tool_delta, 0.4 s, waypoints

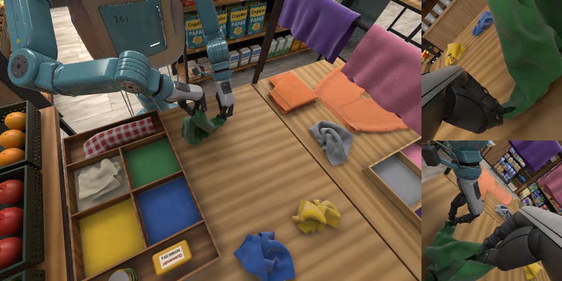R -31 452 383, 16 99 -1, 94 -15 29, 0, tips 15 43 124, 23 50 125, 3 47 124. L 71 577 491, 0 100 0, -42 0 91, 0, tips 13 -39 124, 21 -49 125, 5 -49 124. Base. Camera 1379, 3 85 53, 100 -4 0

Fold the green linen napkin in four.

R467498523496504513501t504526487i495483492m502493496 L491503500t506473488i497518492m500507496 B500500500
